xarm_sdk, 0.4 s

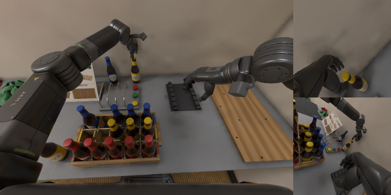R 349 -179 1101, 2 3 -100, 71 70 4, 43, tips 15 18 125, 21 76 125, 3 76 125, -13 76 121, -27 79 109. L 725 78 1034, 9 -2 -100, -98 20 -9, 43, tips 15 -18 124, 21 -76 125, 4 -76 125, -13 -76 122, -28 -78 109. Base. Head 0 52. Camera 72 -2 1435, 61 0 -79, 0 -100 0
right.set_servo_cartesian([348.5, -179.2, 1100.8, 177.9, -0.1, 134.5])
right.set_gripper_position(383)
right.move_thumb(15.0, 17.7, 124.8)
right.move_index(20.8, 75.7, 125.4)
right.move_middle(3.5, 76.2, 125.4)
right.move_ring(-12.9, 76.3, 121.4)
right.move_little(-27.5, 78.5, 109.2)
left.set_servo_cartesian([724.6, 77.8, 1034.4, -175.0, 0.1, -101.3])
left.set_gripper_position(383)
left.move_thumb(15.1, -17.7, 124.1)
left.move_index(21.1, -76.1, 124.7)
left.move_middle(4.0, -75.7, 124.8)
left.move_ring(-12.7, -76.3, 121.7)
left.move_little(-28.0, -78.0, 109.0)
base.move(0.0, 0.0, 0.0)
head.move(0.0, 51.5)

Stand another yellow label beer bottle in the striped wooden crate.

right.set_servo_cartesian([348.5, -179.1, 1100.8, 177.9, -0.1, 134.5])
right.set_gripper_position(379)
right.move_thumb(15.1, 18.3, 124.3)
right.move_index(20.7, 75.4, 125.4)
right.move_middle(3.5, 76.3, 125.3)
right.move_ring(-12.9, 76.4, 121.4)
right.move_little(-27.4, 77.9, 109.2)
left.set_servo_cartesian([724.1, 78.4, 1023.3, -175.0, 0.1, -101.3])
left.set_gripper_position(385)
left.move_thumb(15.4, -17.9, 124.2)
left.move_index(21.1, -75.7, 124.7)
left.move_middle(4.0, -75.3, 124.8)
left.move_ring(-12.7, -76.0, 121.7)
left.move_little(-27.9, -77.8, 109.0)
base.move(0.0, 0.1, 0.0)
head.move(-0.1, 51.6)
